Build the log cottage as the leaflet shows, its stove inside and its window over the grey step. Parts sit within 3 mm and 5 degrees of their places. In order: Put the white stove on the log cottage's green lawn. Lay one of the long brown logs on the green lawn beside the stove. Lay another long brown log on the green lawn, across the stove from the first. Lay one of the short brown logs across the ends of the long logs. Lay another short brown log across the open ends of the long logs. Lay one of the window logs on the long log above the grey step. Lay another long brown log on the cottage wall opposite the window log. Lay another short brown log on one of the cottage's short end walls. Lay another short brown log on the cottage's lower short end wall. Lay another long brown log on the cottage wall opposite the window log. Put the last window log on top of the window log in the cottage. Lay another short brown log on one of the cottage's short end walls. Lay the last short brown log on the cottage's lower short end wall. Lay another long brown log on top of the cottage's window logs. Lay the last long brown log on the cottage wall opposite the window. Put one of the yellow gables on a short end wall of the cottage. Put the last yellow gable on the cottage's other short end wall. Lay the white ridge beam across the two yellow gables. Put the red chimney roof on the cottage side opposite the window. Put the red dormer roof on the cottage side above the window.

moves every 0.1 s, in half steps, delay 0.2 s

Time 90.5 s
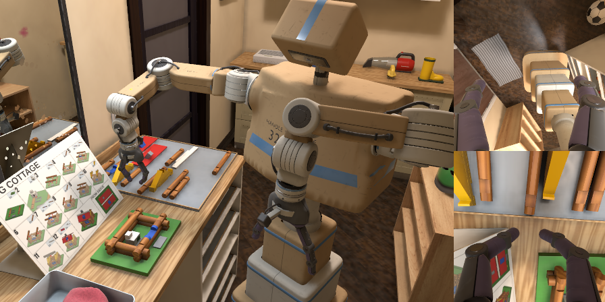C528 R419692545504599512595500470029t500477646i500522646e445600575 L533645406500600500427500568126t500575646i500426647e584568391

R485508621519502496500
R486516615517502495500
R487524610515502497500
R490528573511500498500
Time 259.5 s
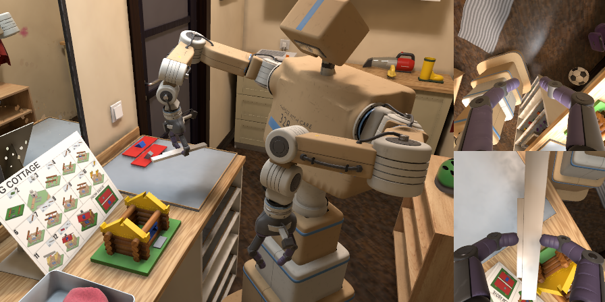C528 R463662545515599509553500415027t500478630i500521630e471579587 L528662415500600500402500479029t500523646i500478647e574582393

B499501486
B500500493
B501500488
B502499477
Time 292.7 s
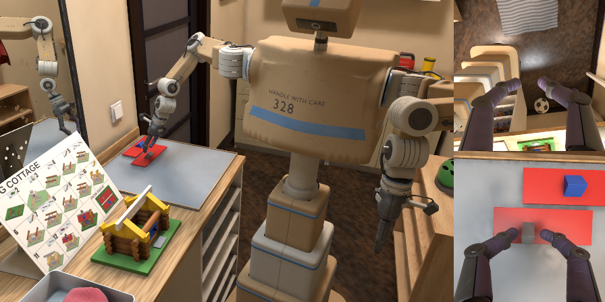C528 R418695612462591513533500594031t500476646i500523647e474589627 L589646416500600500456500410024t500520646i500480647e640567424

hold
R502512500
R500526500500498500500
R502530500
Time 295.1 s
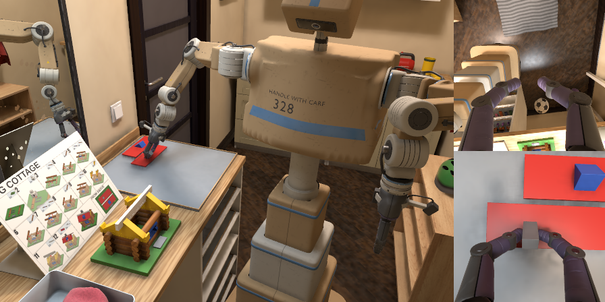C528 R417703611462591513532500595015t500485645i500517646e471594625 L589646416500600500456500410024t500520646i500480647e640567424

R502490500
R502480500
R504468501e513484509
R502462500
R502474500
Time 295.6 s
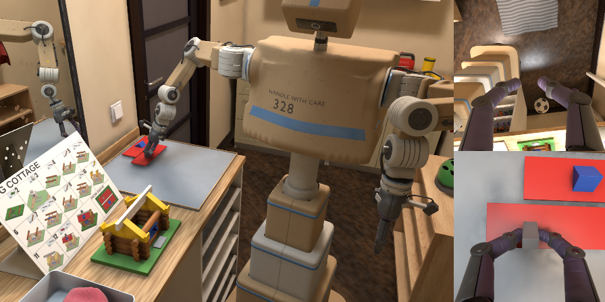C528 R417702611462591513532500595015t500485645i500517646e471593625 L589646416500600500456500410024t500520646i500480647e640567424

hold
R502496500
hold
hold
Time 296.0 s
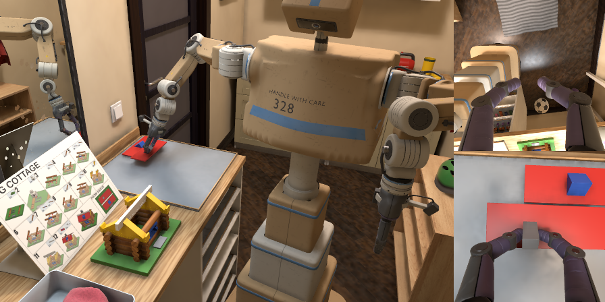C528 R417697611462591513532500595015t500485645i500517646e473590626 L589646416500600500456500410024t500520646i500480647e640566424

hold
hold
hold
R502496502
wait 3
R504482489
R503464472500500498500
R503456442498500491500
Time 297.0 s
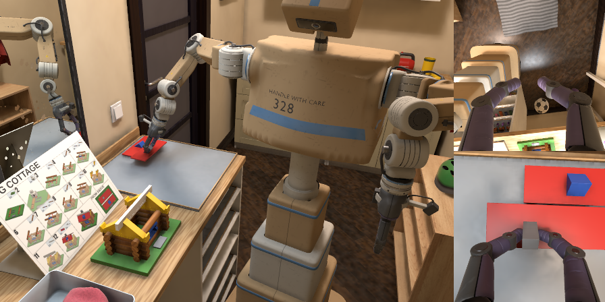C528 R417697612462591513532500595015t500485645i500517646e473589626 L589646416500600500456500410024t500520646i500480647e640566424

R501456409496500487500e448488472
R501462388495500485500e431494458
R501468386495500483500e423500447
R501472386495500483500e423506436
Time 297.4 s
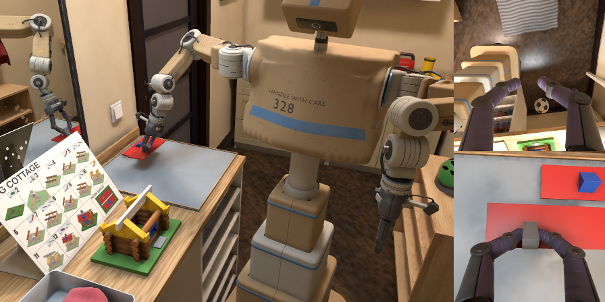C528 R418689599466593511532500595015t500485645i500517646e468585623 L589646416500600500456500410024t500520646i500480647e640567424

R502474382495498485500e426510431
R504474385495498485500
R502472382495500483500
R502474384495500483500
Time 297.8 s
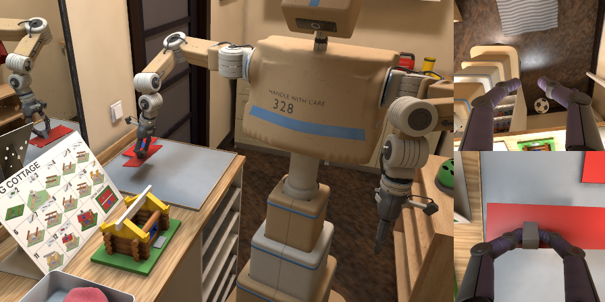C528 R418683574477597507531500595015t500485645i500517646e452586611 L589646416500600500456500410024t500520646i500480647e640566424

R502474384495500485500
R502474382495498485500
R503474387495498485500
R504472385495500485500
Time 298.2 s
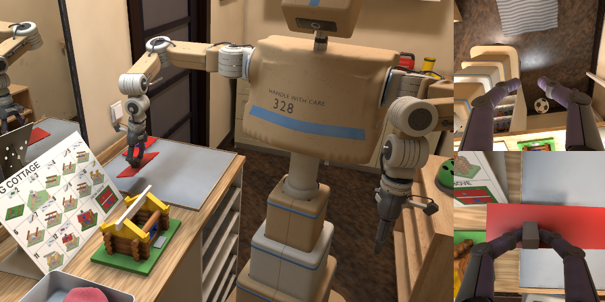C528 R418678548489599503531500595015t500485645i500517646e439586592 L589646416500600500456500410024t500520646i500480647e640566424

R502474384493500484500
R504474383493498484500e487482388 Le496502499
R504474385493498484500e497470385
R501472386494500487500e506474381
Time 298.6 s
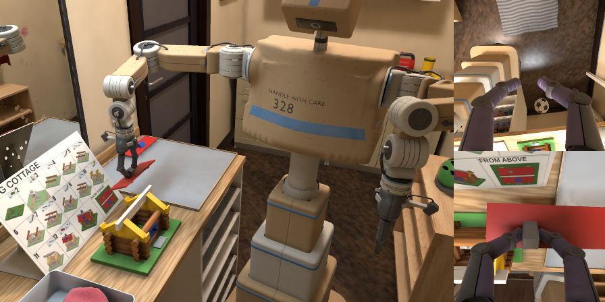C528 R419673523501600500531500595015t500485645i500517646e433585570 L589646416500600500456500410024t500520646i500480647e640566424

R502476384494500487500e518488373
R501484386494498487500
R502494394494500487500
R504508425495500493500e549518393
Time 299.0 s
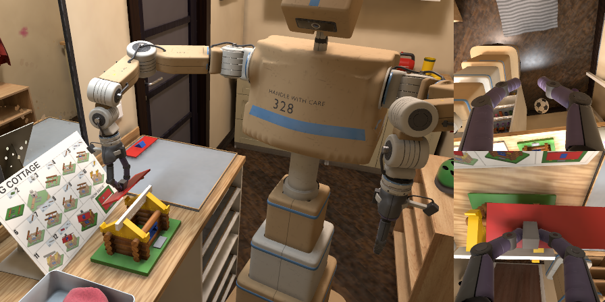C528 R420669497513599496530500595015t500485645i500517646e434581545 L589647416500600500456500410024t500520646i500480647e640567424

R502516456496500499500e537520434
R501512484
hold
hold
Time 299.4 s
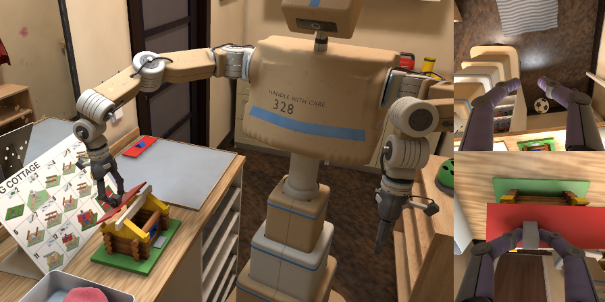C528 R420670479520598493529500596015t500485645i500517646e443584522 L589646415500600500456500410024t500520646i500480647e640566424

hold
hold
hold
R505496505
R507496507
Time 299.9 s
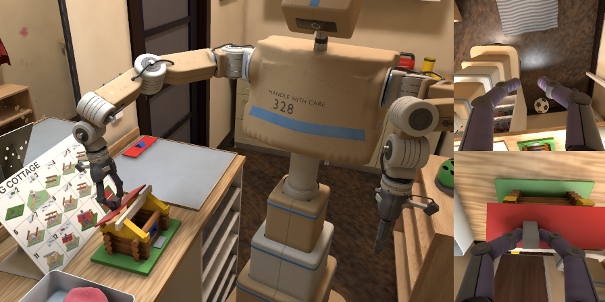C528 R420671479520598493530501596015t500485645i500517646e444584521 L589646416500600500456500410024t500520646i500480647e640567424

hold
hold
hold
R506500503500500498500
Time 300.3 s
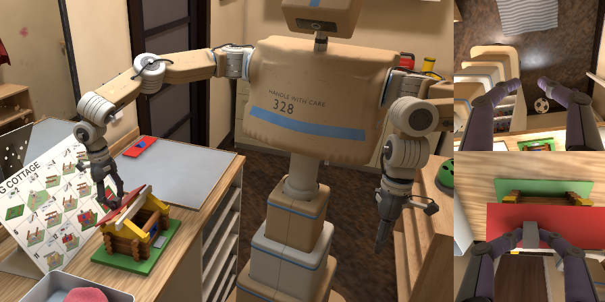C528 R420671479520598493530501596015t500485645i500517646e443584522 L589646416500600500456500410024t500520646i500480647e640567424

R506504503501500496500
R506506503
R506504501t500531482i500453466
R507502503
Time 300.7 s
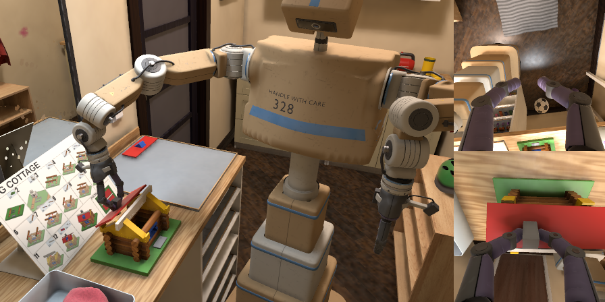C528 R420672479521597493530500596015t500485645i500517646e444585521 L589646416500600500456500410024t500520646i500480647e640567424

R507502505
R507500507
R507500507
R507502505504498499500
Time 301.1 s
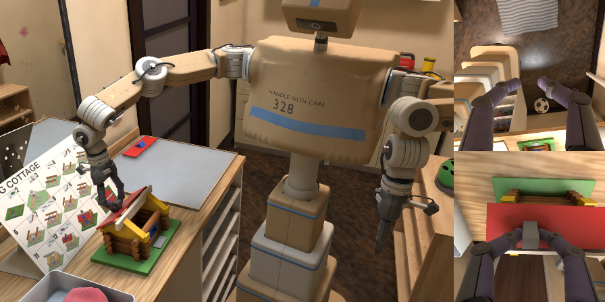C528 R420673479521597493530500596015t500485645i500517646e445586520 L589646416500600500456500410024t500520646i500480647e640567424

R508502502506496499500
R509500498
R508500502502498500500
hold
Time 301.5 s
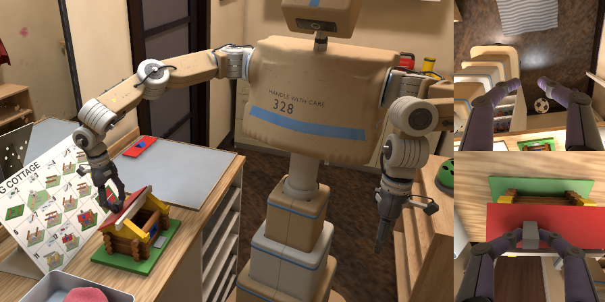C528 R421674479522597496528498596015t500485645i500517646e447588517 L589646416500600500456500410024t500520646i500480647e640567424

hold
hold
Rt500517493i500473487
Rt500499500i500499500
Rt500498500i500502500
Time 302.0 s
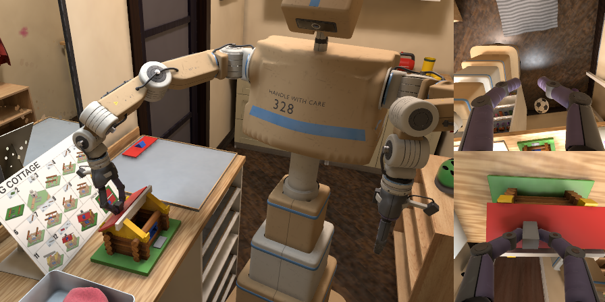C528 R421675479522598497527497596015t500485645i500517646e448588516 L589646416500600500456500410024t500520646i500480647e640567424

Rt500496500i500504500
Rt500495500i500505500
Rt500494500i500505500
Ri500503500
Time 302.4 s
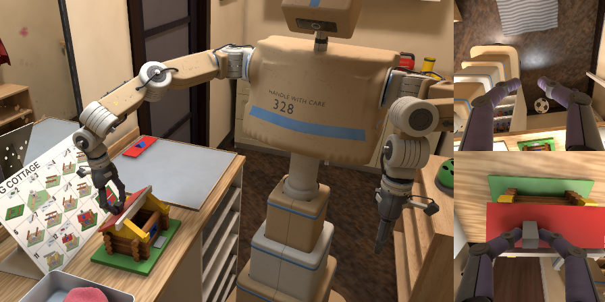C528 R421675479522598497527497596021t500482645i500519646e448588516 L589646416500600500456500410024t500520646i500480647e640567424

hold
R505492505
R505486505
R504474503
